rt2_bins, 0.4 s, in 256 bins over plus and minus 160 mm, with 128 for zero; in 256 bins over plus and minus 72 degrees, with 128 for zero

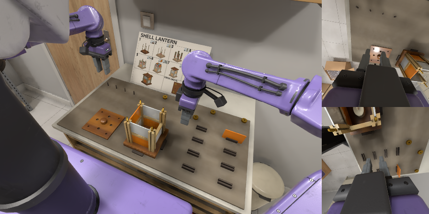R 427 -83 191, 0 1 -100, 100 -1 0, 24. L 521 342 215, 0 0 -100, 0 -100 0, 32. Base. Camera 39 -136 626, 65 26 -71, 40 -92 3

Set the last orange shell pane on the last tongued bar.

0 163 68 105 128 128 128 190 128 128 128 128 128 128 169 128 128 128
